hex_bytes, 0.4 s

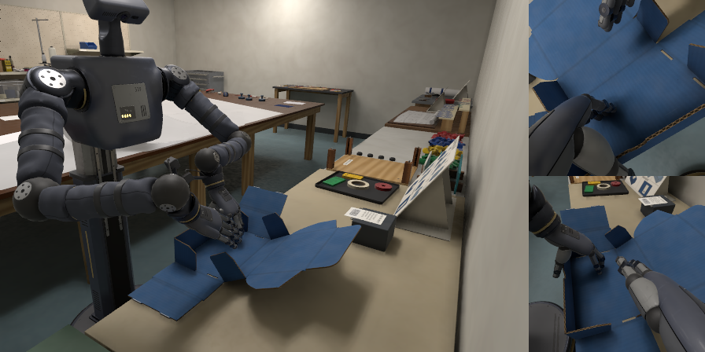R -153 435 756, -35 84 42, 89 16 42, 30, tips 56 104 75, 27 143 97, 4 154 102, -17 145 98, -40 123 85. L -122 517 925, -22 98 5, -84 -21 50, 96, tips 16 11 123, 21 -106 124, 4 -108 125, -13 -107 122, -28 -103 103. Base. Camera 1347, 1 34 94, 100 -3 0

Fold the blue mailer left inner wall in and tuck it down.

6B28D07C259D859541AF78008008008008008008008117EC8008008008008008008008008008008008000F67FC8107F8800800800800800800800800800800800800800800800
